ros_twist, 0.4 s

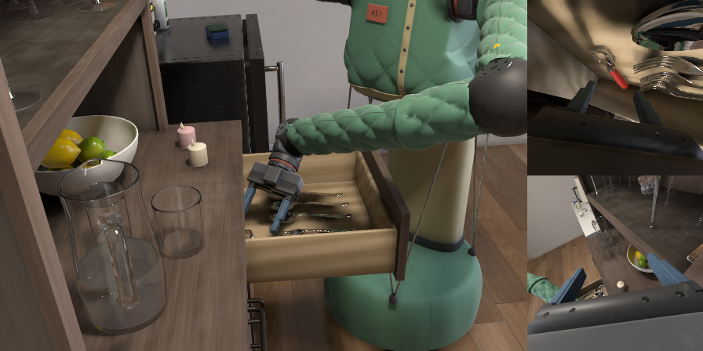R 652 -193 552, 81 40 -44, 43 -90 -3, 110. L 704 20 56, 79 14 -60, -28 95 -15, 69. Camera 1389 706 707, -63 -61 -49, -67 74 -5

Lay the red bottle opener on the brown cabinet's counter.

right_twist: {linear: {x: 0.000, y: 0.000, z: 0.000}, angular: {x: 0.00, y: 0.00, z: 0.00}}
right_gripper: {position: 0.110}
left_twist: {linear: {x: 0.018, y: -0.002, z: -0.011}, angular: {x: 0.00, y: 0.00, z: 0.00}}
left_gripper: {position: 0.069}
